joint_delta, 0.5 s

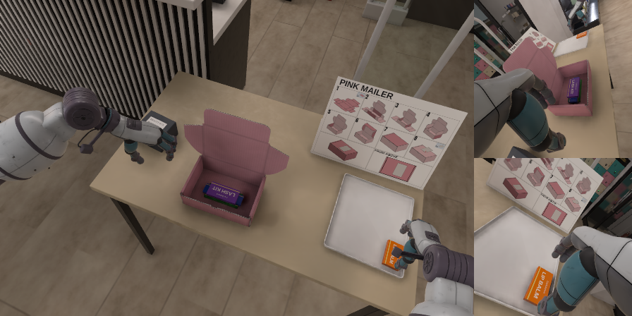R joints 46 55 -21 81 52 -60 10, 774 -577 85, 3 0 -100, 100 -7 3, 93, tips 21 1 153, 30 114 155, 6 115 155. L joints 60 49 -37 105 78 -70 -18, 691 203 200, 5 -7 -100, -55 83 -9, 66, tips 21 -15 153, 30 -101 154, 6 -101 155. Torso joints 529. Base. Camera 290 -219 993, 52 20 -83, 40 -92 3

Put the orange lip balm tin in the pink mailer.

R484484484471490544494501t500500500i500500500m500501500 L499500500500500501500499t500500500i500500500m499500500 B500500500
